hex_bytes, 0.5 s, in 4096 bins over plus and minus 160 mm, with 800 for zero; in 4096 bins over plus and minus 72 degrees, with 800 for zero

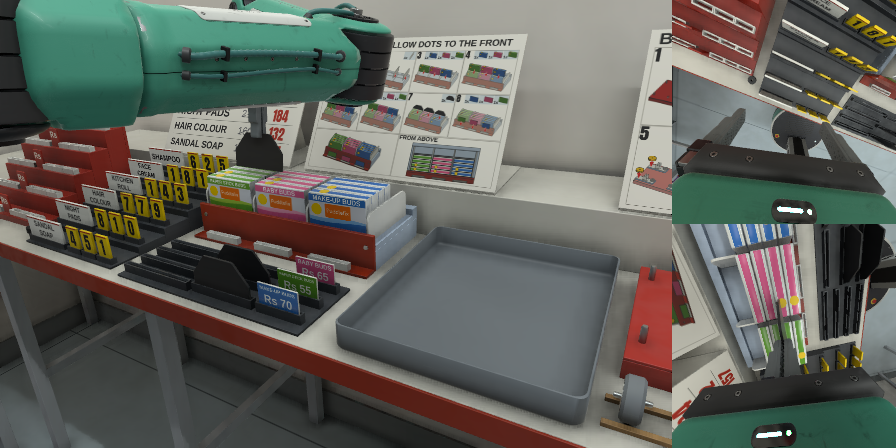R -160 191 969, -6 99 -9, -53 -11 -84, 3. L -584 124 996, 0 100 0, 95 0 -33, 110. Base. Camera 1226, -2 38 93, 100 5 0

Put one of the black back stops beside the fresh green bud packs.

5D250D7BD7CE7FD800FFF8007F9802800800800000800800800
